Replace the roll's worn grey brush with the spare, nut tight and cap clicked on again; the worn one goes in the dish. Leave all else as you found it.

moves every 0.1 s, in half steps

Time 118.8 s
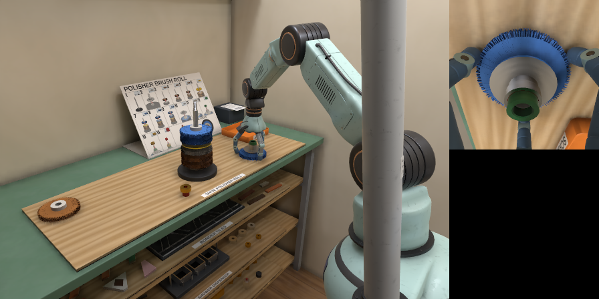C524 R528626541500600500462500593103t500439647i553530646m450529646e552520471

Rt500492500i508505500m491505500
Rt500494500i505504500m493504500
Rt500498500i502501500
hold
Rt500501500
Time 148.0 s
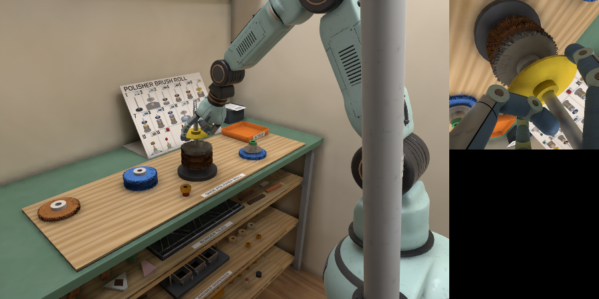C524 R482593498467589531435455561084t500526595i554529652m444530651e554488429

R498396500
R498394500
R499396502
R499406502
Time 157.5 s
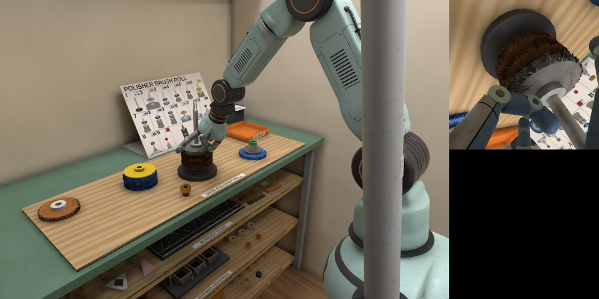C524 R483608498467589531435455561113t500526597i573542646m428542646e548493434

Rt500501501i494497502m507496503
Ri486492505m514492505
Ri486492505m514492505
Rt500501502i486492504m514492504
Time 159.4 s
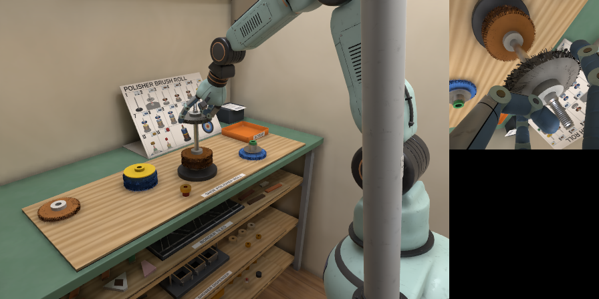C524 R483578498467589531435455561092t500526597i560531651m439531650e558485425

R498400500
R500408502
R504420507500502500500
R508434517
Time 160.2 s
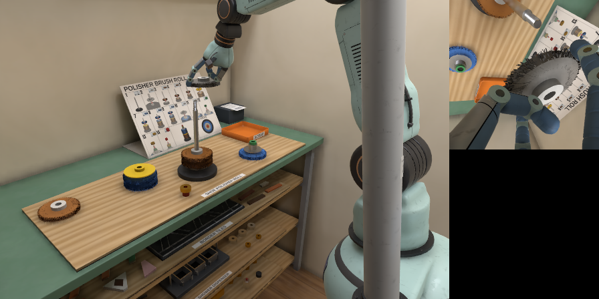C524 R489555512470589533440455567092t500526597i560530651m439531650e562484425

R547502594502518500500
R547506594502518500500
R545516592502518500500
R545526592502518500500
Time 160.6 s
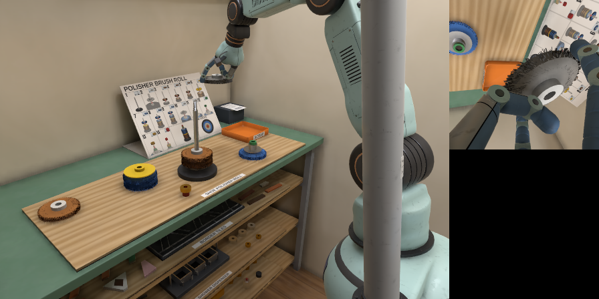C524 R500557535475589537451455575092t500526597i560530651m439531650e558489436

R542538589502520500500
R540548583502520500500
R537558576502518500500
R536568572502518500500
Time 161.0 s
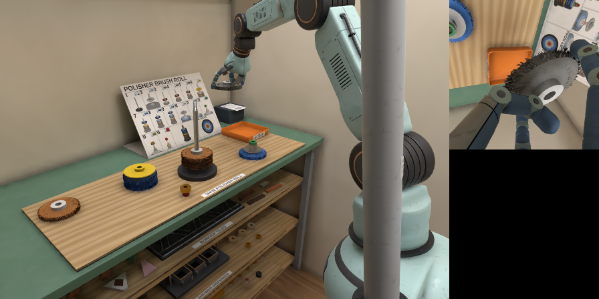C524 R507566551480589540460455580092t500526597i560530651m439531650e556497448

R532578564502518501500
R527582559502518501500
R526584556502518500500
R525586554502516500500
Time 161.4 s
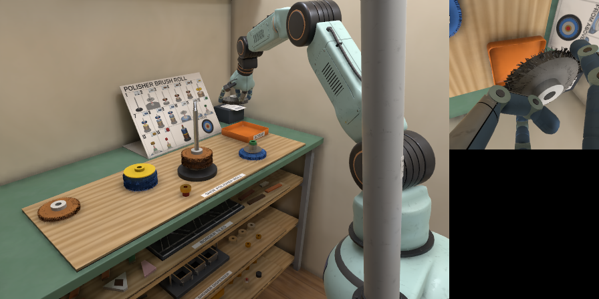C524 R514584565486589543471455585092t500526597i560530651m439531650e554507460

R525586552502516500500
R524582550502516500500
R520564540500512500500
R513544528500508500500
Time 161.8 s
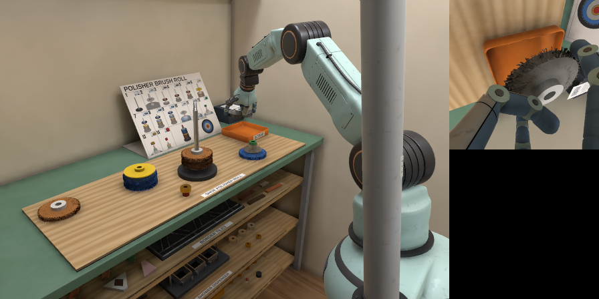C524 R519601575491590543481456587092t500526597i560530651m439531650e553519470

R505520513502504501500
hold
hold
hold
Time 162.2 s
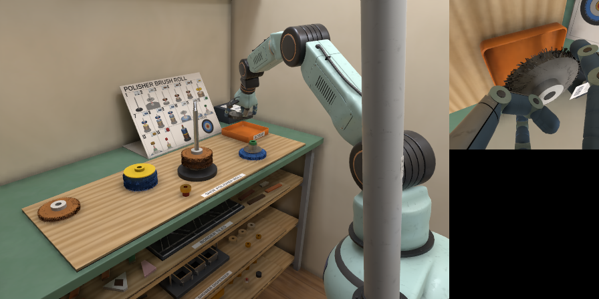C524 R520603577491589545482455587092t500526597i560530651m439531650e553521472

R507514513
R517530527
R524544540
R530552546
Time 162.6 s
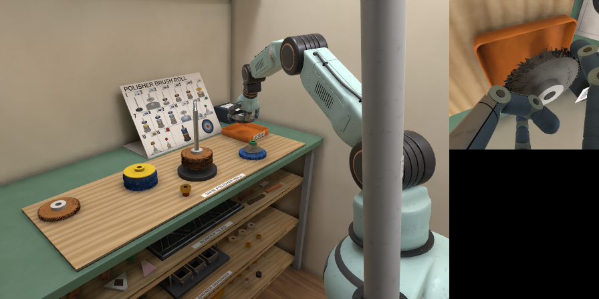C524 R522609582491589544482455587092t500526597i560530651m439531650e554527476

R526562539
R517568529
R508562515
R503550503
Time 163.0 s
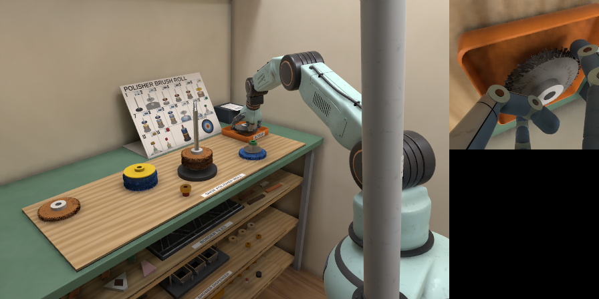C524 R526624589491589544482455587092t500526597i560530651m439531650e555539482

R500534500
R500522500
R500510500
hold
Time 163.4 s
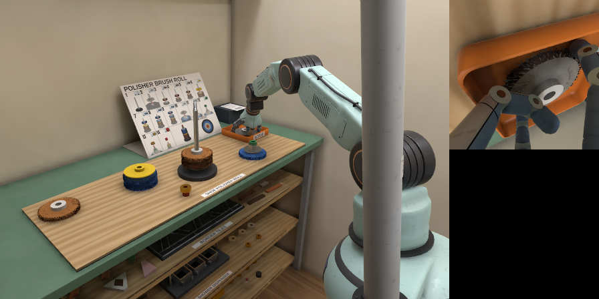C524 R526628589491589545482455587092t500526597i560530651m439531650e555542483

hold
R500500500t500500499i502501500m498501500
Ri500500501m500500501
hold
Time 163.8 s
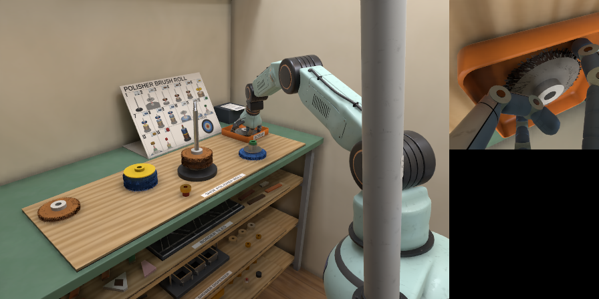C524 R526628589491589545482454587094t500526596i562531651m438532651e555542483

Rt500500501m502499502
Ri499500501m501500501
Ri500501500m499502500
hold
Rt500501501i506504498m494504498
Rt500501502i507504498m494503498
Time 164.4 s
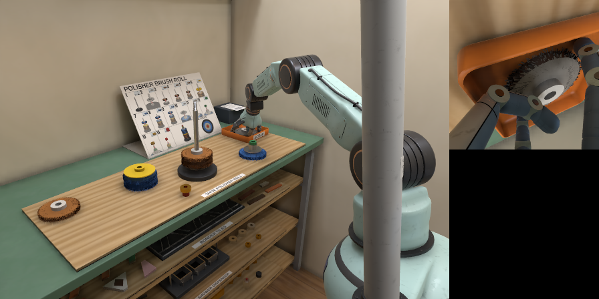C524 R526628589491589545482454587097t500526597i564532651m436534651e555542483

Rt500501502i506504498m496503498
Ri502504498m497503498
Rt500499498i503505497m497504497
R500498500t500500499i500503498m500502498
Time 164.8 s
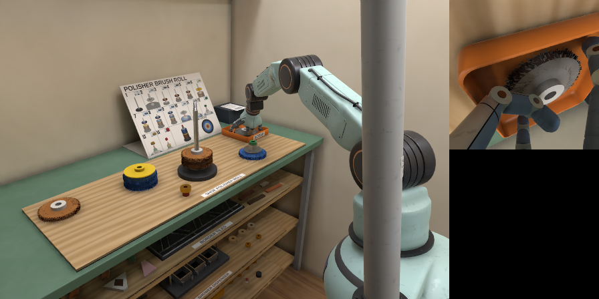C524 R526628589491589545482454587107t500527598i569538649m431538648e555542483

R500478500t500500501i499501498
R500454498
R494426493
R487408487500496500500i500501500
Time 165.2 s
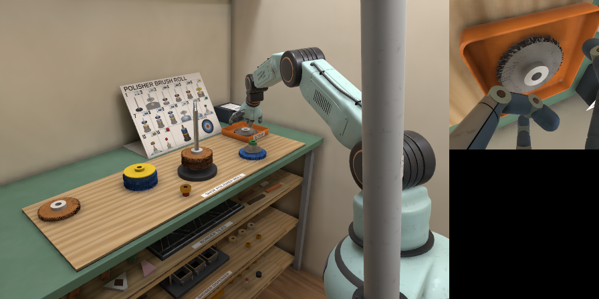C524 R526619588491589545482454587106t500527599i568538647m432538647e555537481

R473404474500492498500t500501501
R461410458500488498500
R453414452498486500500t500501502
R451414450498486500500
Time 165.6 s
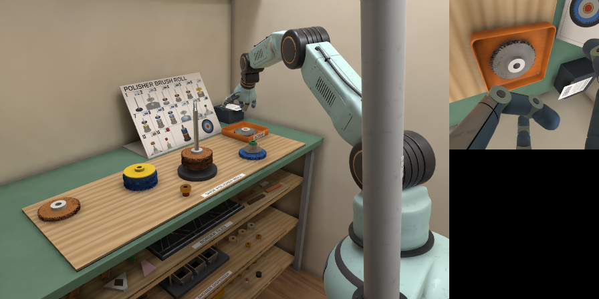C524 R517596579487589544474454585107t500528601i568539647m432538647e554523473

R453416450498486500500t500500502
R451416450500484500500
R451418450500484500500
R451418450498486500500t500500498
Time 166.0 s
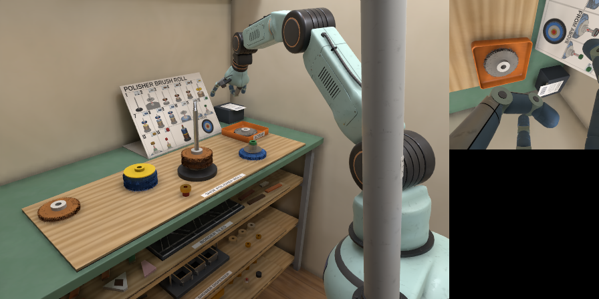C524 R507578568482589542465454581107t500528603i568539647m432538647e552512464

R448422447498486500500t500500497
R445428441498484500500
R439436436500484500500
R435446433500484500500
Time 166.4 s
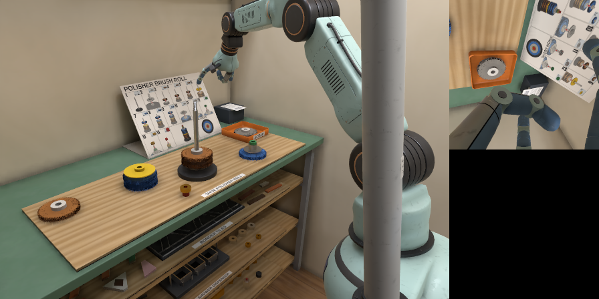C524 R494563554477589540456454577107t500528600i568539647m432538647e551504455

R431458428498484500500t500500501
R428468425498484500500
R428482425500484500500t500500501
R426488423500484500500t500500501
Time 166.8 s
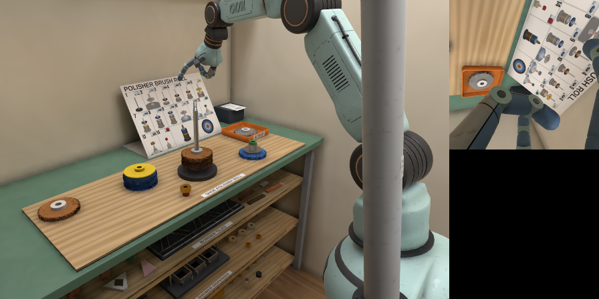C524 R481558540473589537448454572107t500528601i568539647m432538647e548499446

R424496422498484500500t500500502
R423498420498484500500
R426500421500486500500
R426500421500486500500
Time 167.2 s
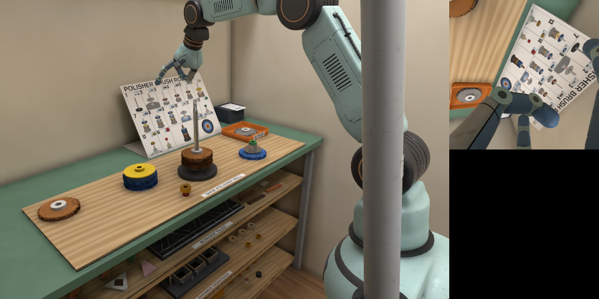C524 R463557520469589534439454565107t500528603i568539647m432538647e545497439

R426500421498486500500t500500498
R424502422498484500500t500500497
R424500422500484500500
R426502421500484500500
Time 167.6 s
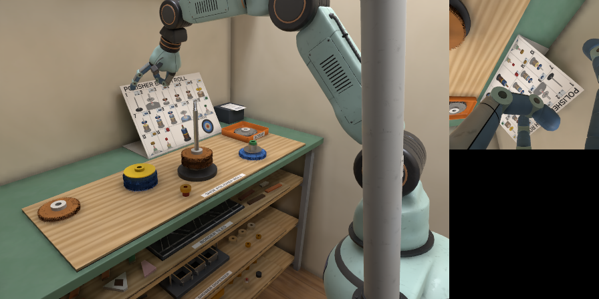C524 R446557502466589530432455557107t500528600i568539647m432538647e540498434

R428508423498486500500
R426514423498486500500t500500501
R426524425500484502500
R428534425500482502500t500500501
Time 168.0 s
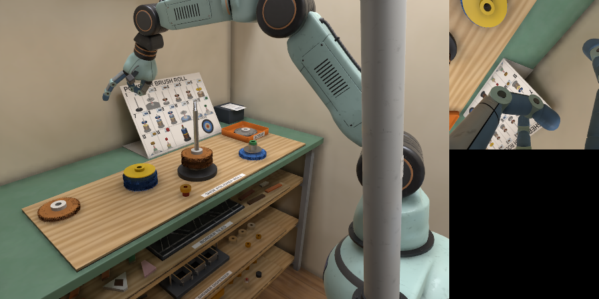C524 R431561485463589526426455549107t500528601i568539647m432538647e532501431

R434544430498484500500t500500501
R434554431498484500500t500500502
R439564436500484502500
R445568441500484502500
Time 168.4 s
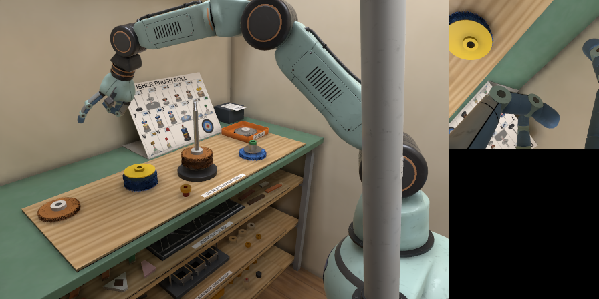C524 R417574470460589521421455540107t500528603i568539647m432538647e524506428

R447576443500484500500
R448580445498484500500t500500498
R448582447499486502500t500499497
R451580448500486502500
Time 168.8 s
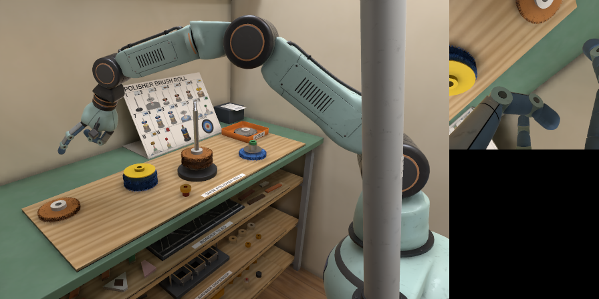C524 R406591458458589516417455532107t500528600i568539647m432538647e515515425

R450578446500484500500
R448580447500484500500
R448580447500486502500
R453574450500486502500t500500501
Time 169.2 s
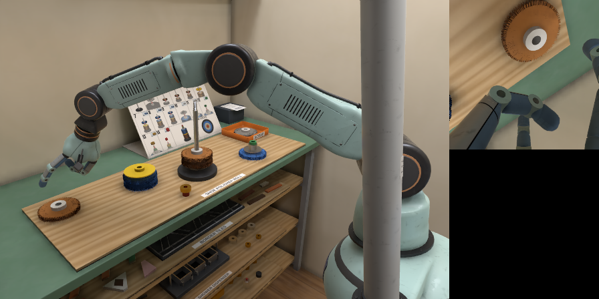C524 R395608446457589512413455522107t500527600i568539647m432538647e505528422

R464558459499488502500t500501501
R475540473499492502500
R487520487t500501502
hold
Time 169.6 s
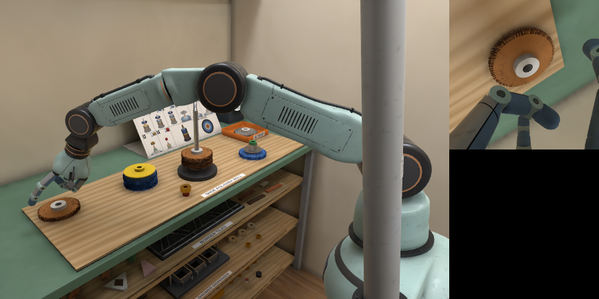C524 R390615441455589509413455518107t500528602i568539647m432538647e501537420

R500500500500500500500
hold
Rt500499498
R500502500t500498499
R504516501t500498499
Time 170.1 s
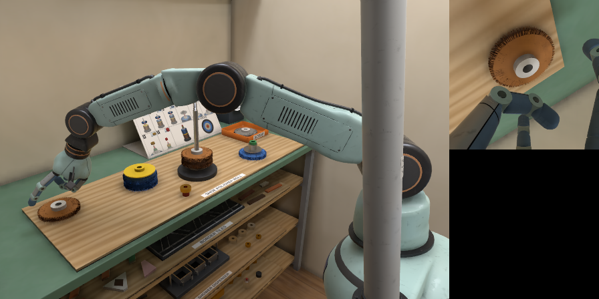C524 R391616441455589509413455518106t500527601i568539647m432538647e501537420

R509536504t500499498
R509552504t500500497
R506560501t500500497
R502550500
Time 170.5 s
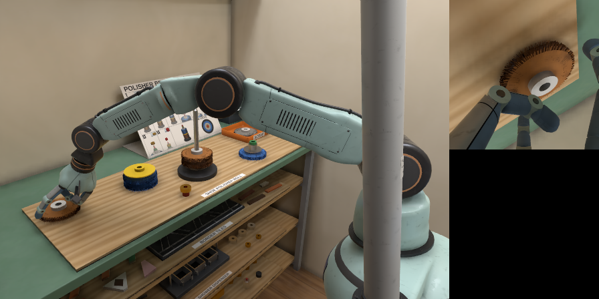C524 R392625442456589509413455518106t500527598i568539647m432538647e500540421

R500534500
R500514502
Rt500500501
hold
Rt500501502
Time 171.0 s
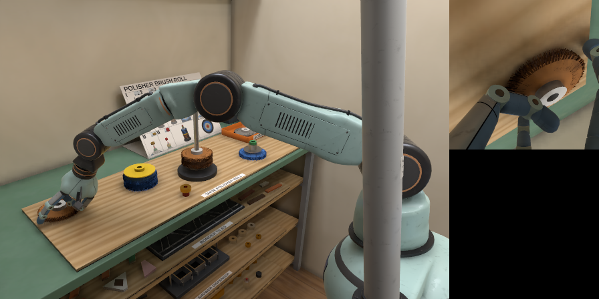C524 R392630442456589509413455518106t500527598i568539647m432538647e499542421

Rt500501500i498499499m501500499
Rt500499498i488493503m511494503
Rt500499498i486492504m514493504
Rt500499498i486492503m514492503
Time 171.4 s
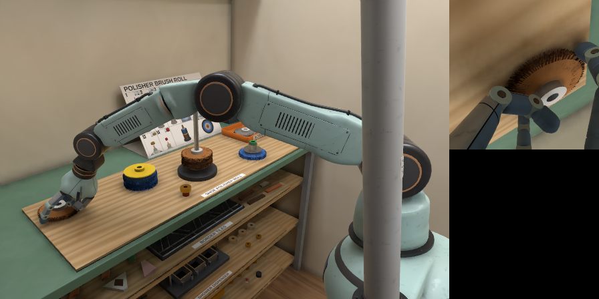C524 R392630442456589509413455518094t500527597i560535649m439534649e499542421

R500502500i486492502m514493502
Ri486493502m515494502
hold
Rt500500501i486495502
Rm514496502
hold
Rt500501501
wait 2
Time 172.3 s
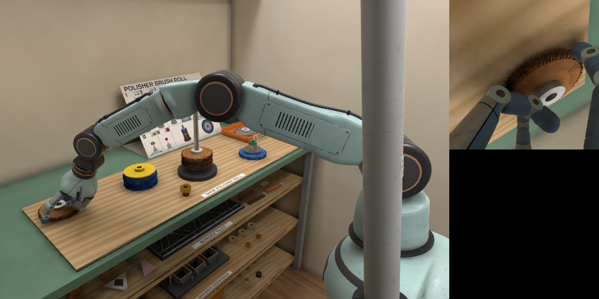C524 R392630442455589509413454518092t500527598i559532649m441532650e499542421

R498490500
R496474501
R496448501
R502426501
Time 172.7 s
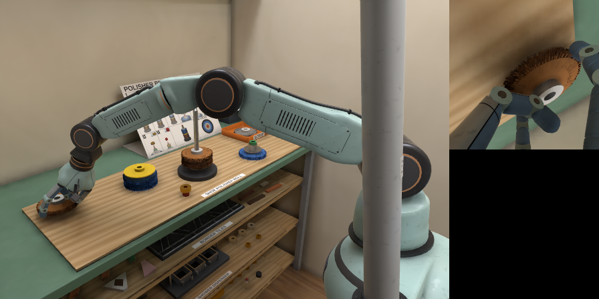C524 R391622442455589509413455518091t500527598i559530650m441531650e500540421

R517410510500504500500
R534410521500508500500
R550416529500510500500
R560422535500512498500
